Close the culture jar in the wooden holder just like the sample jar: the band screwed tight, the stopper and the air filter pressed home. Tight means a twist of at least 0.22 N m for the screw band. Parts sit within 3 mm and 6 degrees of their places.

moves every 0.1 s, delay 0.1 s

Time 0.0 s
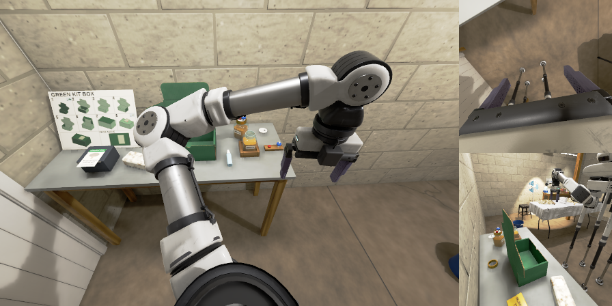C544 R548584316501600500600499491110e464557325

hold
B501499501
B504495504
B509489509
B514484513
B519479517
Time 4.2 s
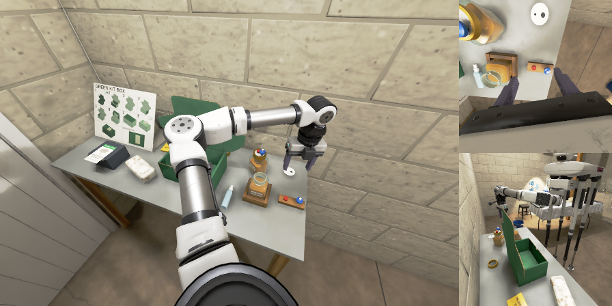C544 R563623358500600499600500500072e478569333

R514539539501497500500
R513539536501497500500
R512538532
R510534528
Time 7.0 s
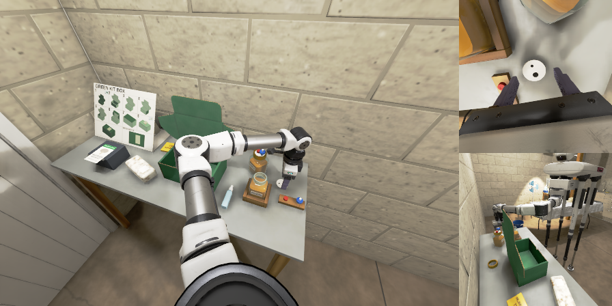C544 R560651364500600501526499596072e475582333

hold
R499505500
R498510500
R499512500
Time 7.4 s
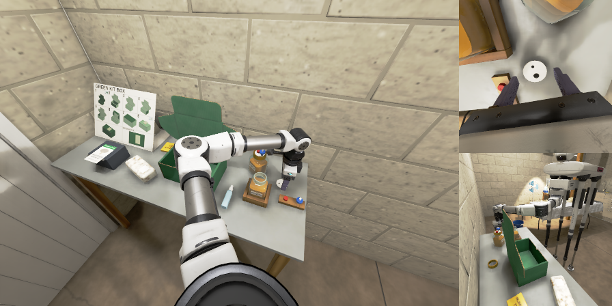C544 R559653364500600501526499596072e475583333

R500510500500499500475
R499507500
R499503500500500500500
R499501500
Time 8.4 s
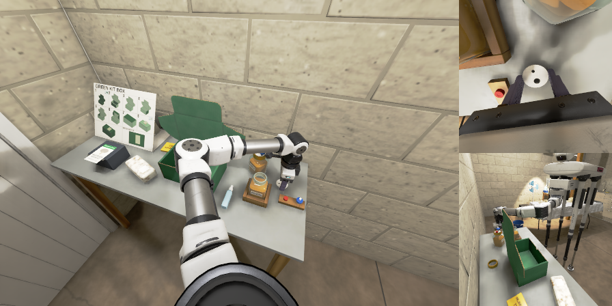C544 R559654364500600500521499598050e474584333

R496472498500472500500
R495473497500464500500
R494474499500460500500
R494476499499459500500
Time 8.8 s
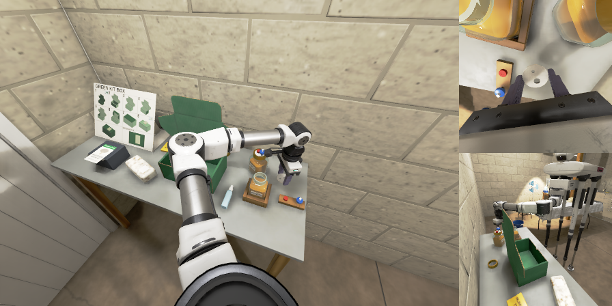C544 R557642363500600501472499596050e472577332

R493478498499458500500
R493480496500458500500
R492482495500459501500
R491483495500459500500e493491496
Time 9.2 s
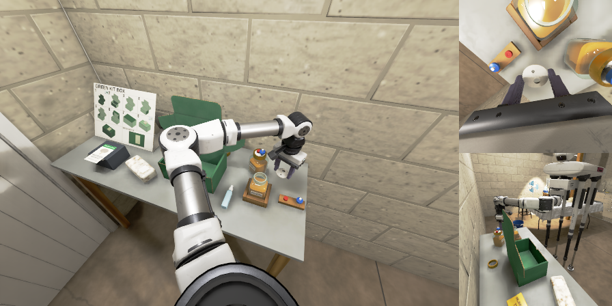C544 R553634362500600500421499561050e469571330

R490484496500459500500
R488485496499459500500
R487486495499459500500
R487488493500459500500
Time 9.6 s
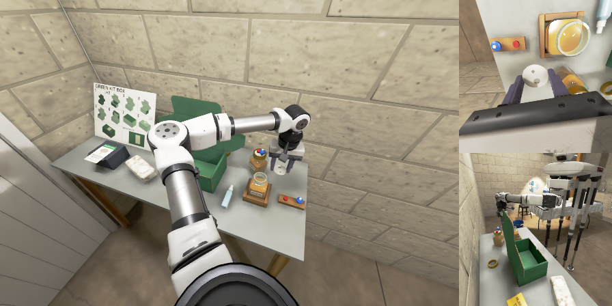C544 R548627360500600500400500503050e464566327

R486488493500459500500
R484488492500459500500
R481489491500459500500
R479490490499459500500
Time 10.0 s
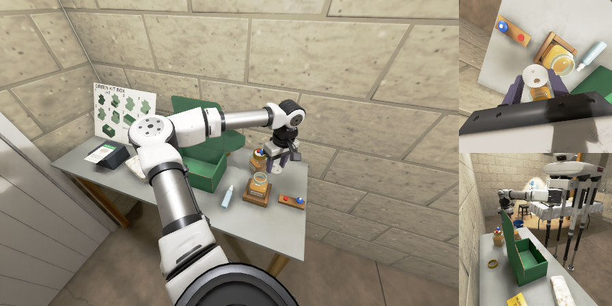C544 R541622356500600500417500445050e457560322

R478493490499462500500
R478496490500468500500e482492485
R480500491500478501500
R482503492499488500500
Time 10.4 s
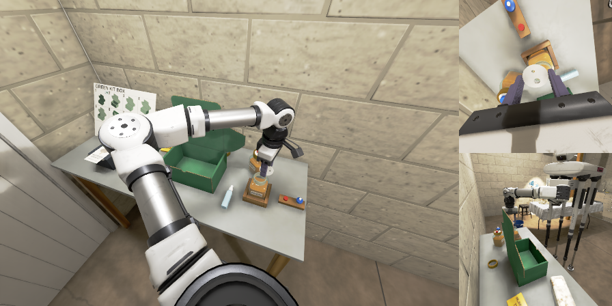C544 R532620352500600500451500413050e449556316

R489503495499495500500
hold
hold
hold
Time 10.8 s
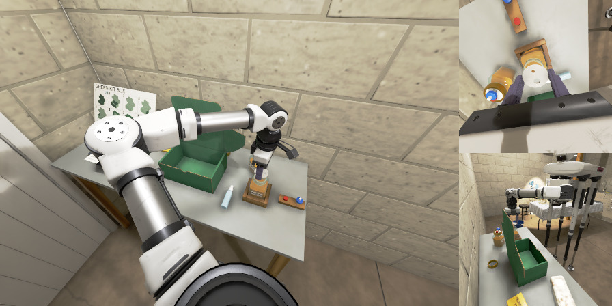C544 R529621350500600499455499411050e447556314

R500505501500499500500
R501510503500498500500
R500512503500498500500
R499511502
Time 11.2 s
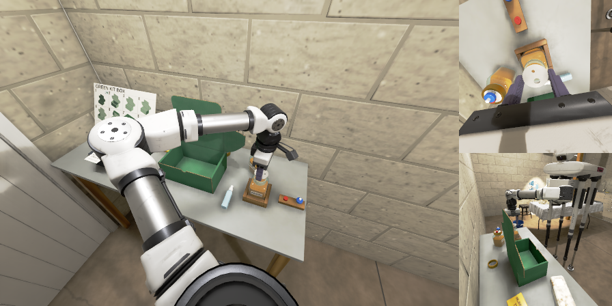C544 R529624351500600499457499410050e447558315

R500511501
R501510500
R500506500
hold
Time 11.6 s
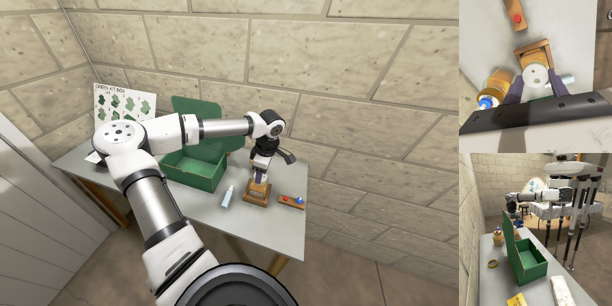C544 R529628351500600499458499409050e447559315

R500500500
hold
R500500500500500500517
R500500500
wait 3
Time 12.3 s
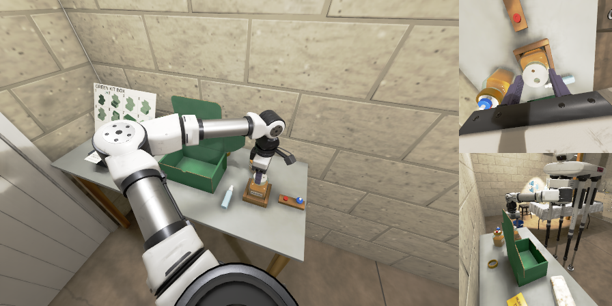C544 R529628352500600499458499409066e447559315

hold
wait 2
R490488497500500500513
R478477495
R463477491
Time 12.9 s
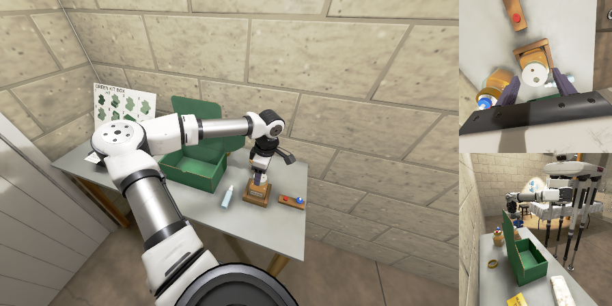C544 R526625351500600499458499409067e443557311

R453483488
R447488487e464500457
R445491488e467504456
R445492489e470504454
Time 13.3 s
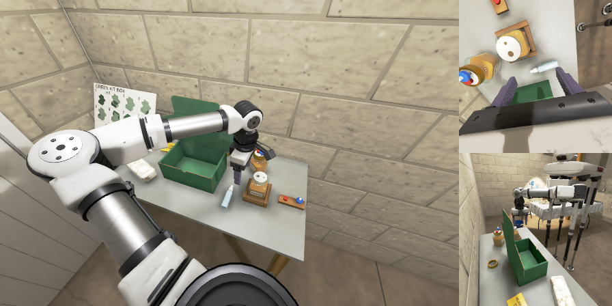C544 R506617346500600500458500409080e429556293

R444491488e474503453
R444493488e477504452
R444496488e481506454
R445498488e485507456
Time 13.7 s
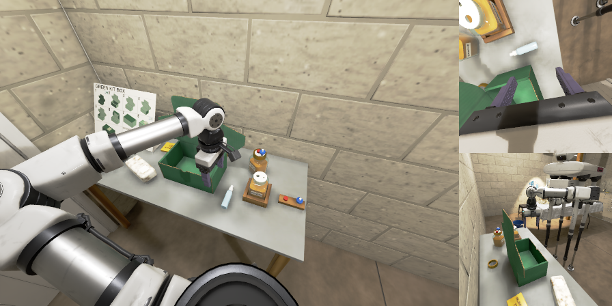C544 R481614341500600499457500409080e418558273

R445499488e488508458
R444499488
R444499488
R444500488
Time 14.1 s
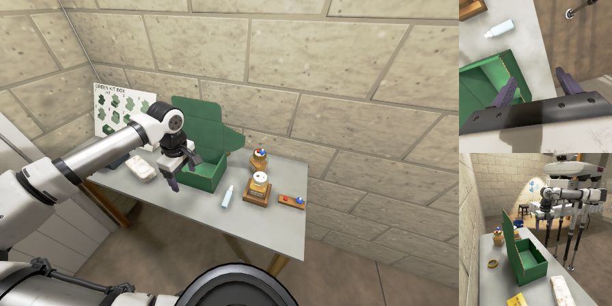C544 R457614336500600499457500410080e414562254

R445501488
R449504489
R456506491
R467506493
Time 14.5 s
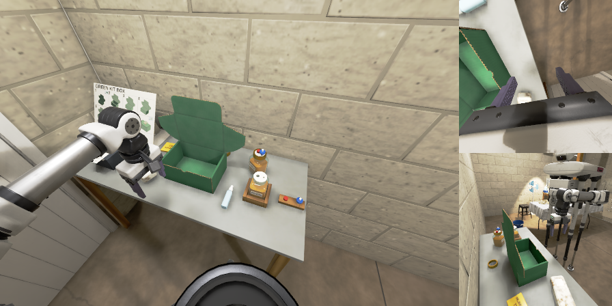C544 R434615331500600499457499409080e413565242

R478505495
R488503497
hold
hold
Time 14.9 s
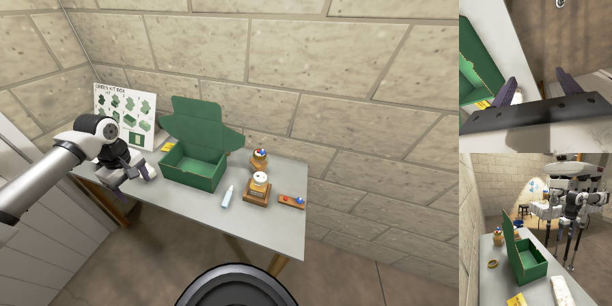C544 R426616329500600499457499410080e413566240

hold
R501498500
R500492500e499494499
R500483500e499486500
R500476500e500478500
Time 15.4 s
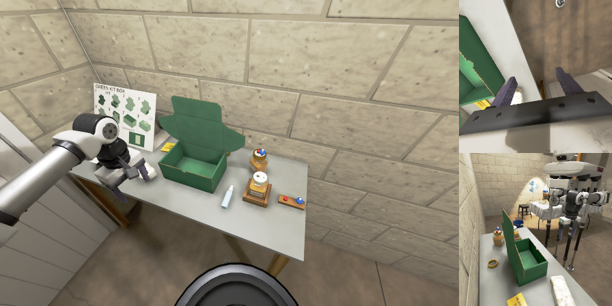C544 R426616329500600499458499409080e413565240

R500474500e501476500
R500477500e500479500
R500479500e500480500
R500481500e500481500
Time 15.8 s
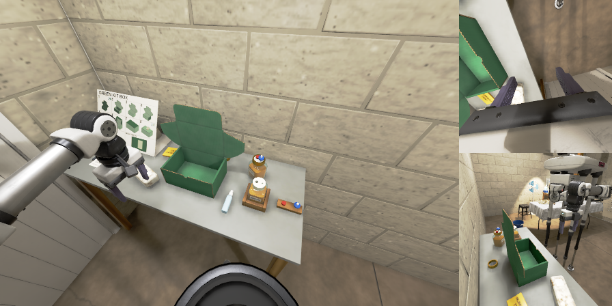C544 R426615329500600499458499409080e413564240

R500484500e500483500
R500490500e499487499
hold
hold
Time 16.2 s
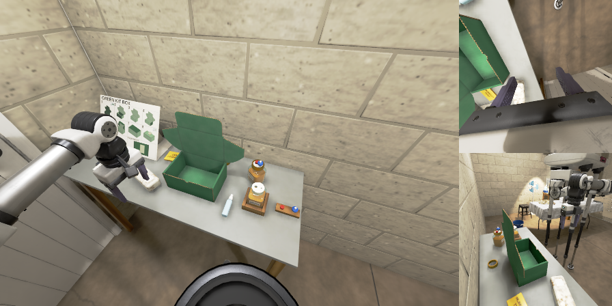C544 R426616329500600499457499409080e413567240

hold
hold
R500499500
hold
B500497501
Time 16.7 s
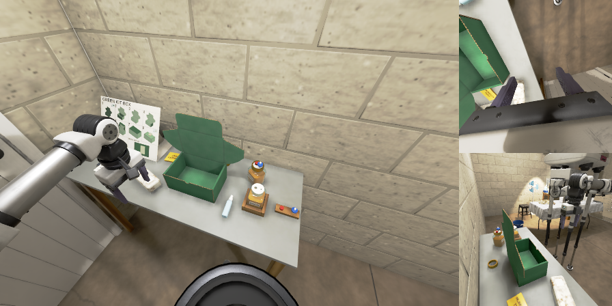C544 R426617329500600499458499409080e413567240

B500493503
B500489504
B500486505
B501483506
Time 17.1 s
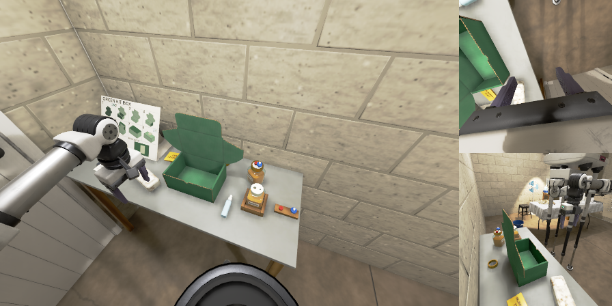C544 R426616329500600499458499409080e413567240

B501480507
B501476509
B501473510
B501470511
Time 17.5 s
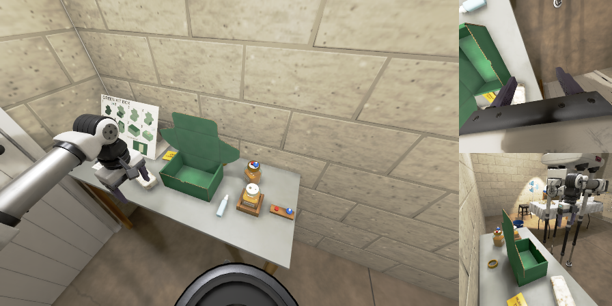C544 R426617329500600499458499409080e414567239

B501468511
B501466512
B501463513
B502461514
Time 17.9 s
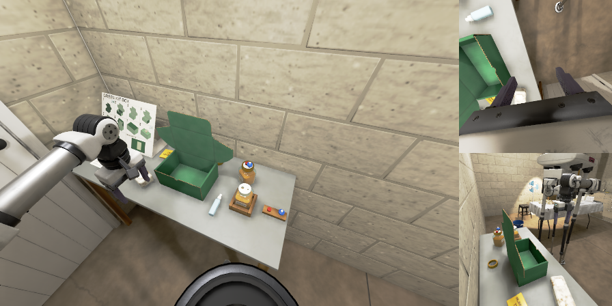C544 R426617329500600499458499409080e415567239

B502460515
B502458515
B502457516
B502456516
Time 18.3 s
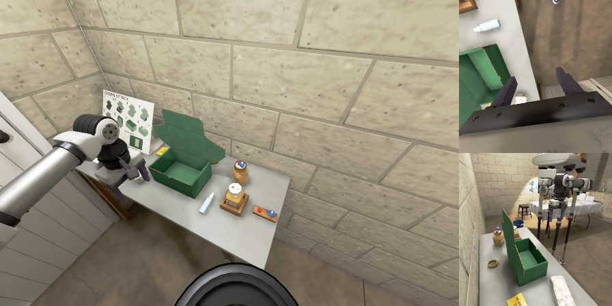C544 R426617329500600499458499409080e415567239

B501456516
B501455516
B502455516
B502456516
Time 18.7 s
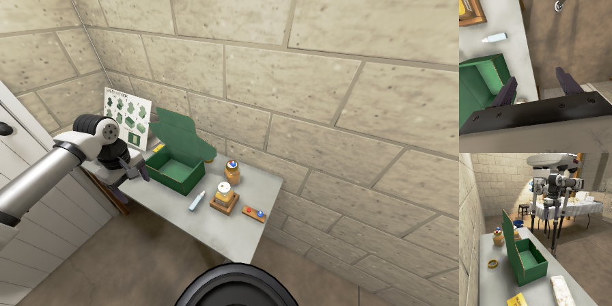C544 R426616329500600499458499409080e415567239

B502456516
B502457516
B502458515
B502460515
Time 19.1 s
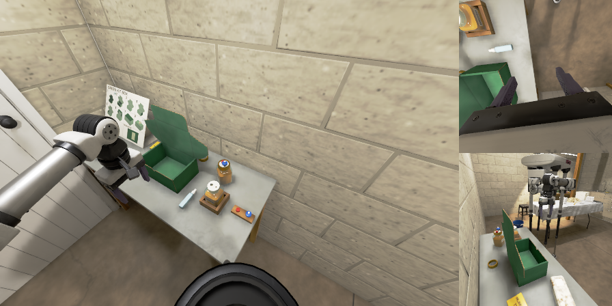C544 R426616329500600499458499409080e415567239

B501461514
B501463513
B501465513
B502468512
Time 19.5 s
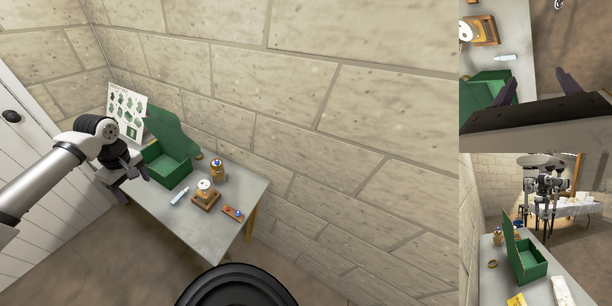C544 R426616329500600499458499409080e414567239

B501470511
B501473510
B501476509
B501479507
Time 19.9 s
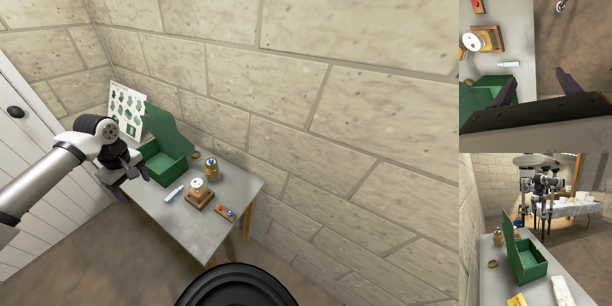C544 R426616329500600499458499409080e414567240

B500483506
B500486505
B500489504
B501493503
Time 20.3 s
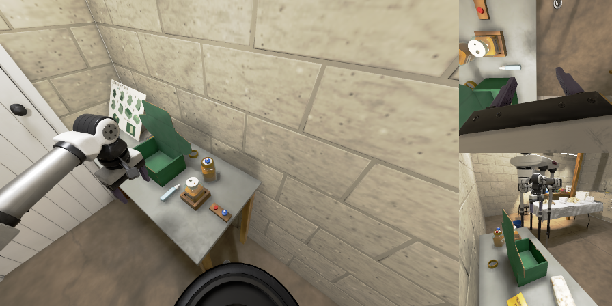C544 R426616329500600499458499409080e413567240

B501497501
B502497500
B507493500
B516487500
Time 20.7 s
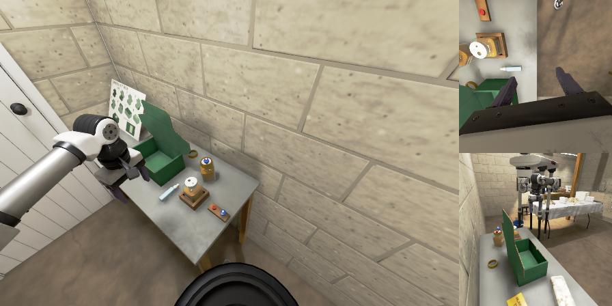C544 R426617329500600499458499409080e414567241

B525480500
B532474500
B537469500
B542466500
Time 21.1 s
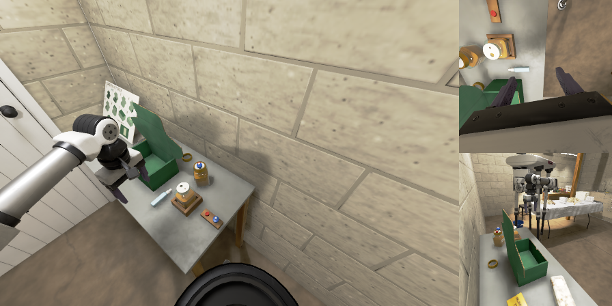C544 R426617329500600499458499409080e415567242

B546463501
B549460501
B550459500
B550460500
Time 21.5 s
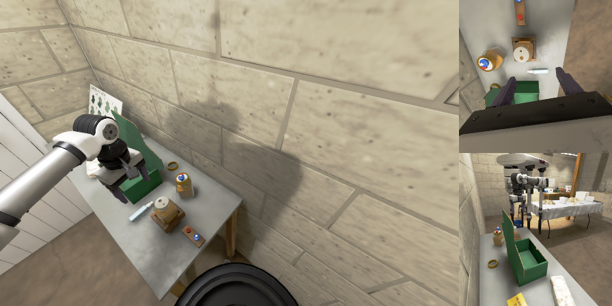C544 R426617329500600499458499409080e415567242

B548461500
B545463500
B541467500
B536471500
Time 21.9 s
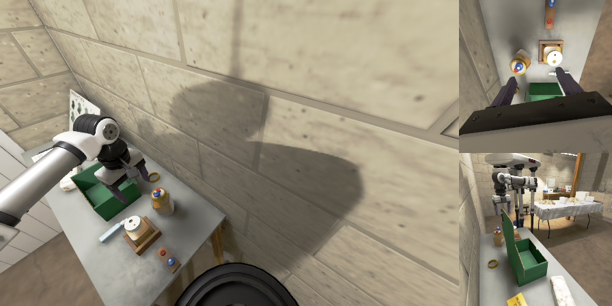C544 R426616329500600499458499409080e414567242

B529476500
B522482500
B515488500
hold
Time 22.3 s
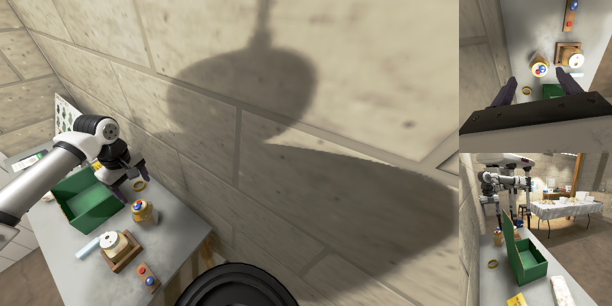C544 R426616329500600499458499409080e413567240

hold
hold
hold
hold
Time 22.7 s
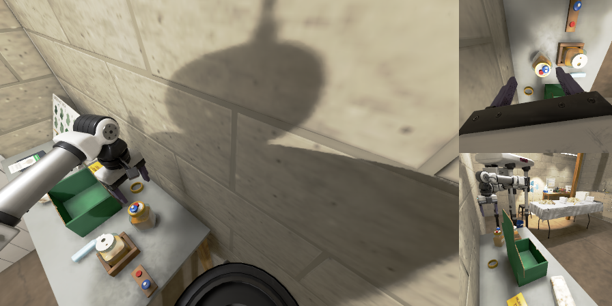C544 R426616329500600499458499409080e413567240

hold
hold
R490508515
R480517532
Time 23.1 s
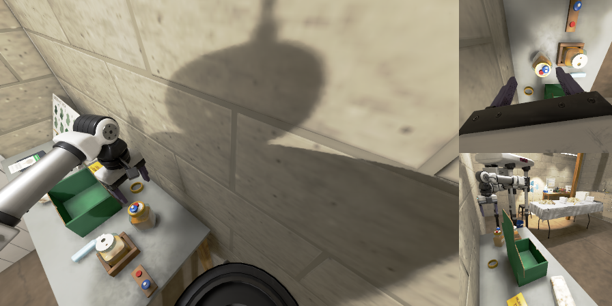C544 R425617329500600499458499409080e413567242

R474527540
R473534541
R472538539
R470539537
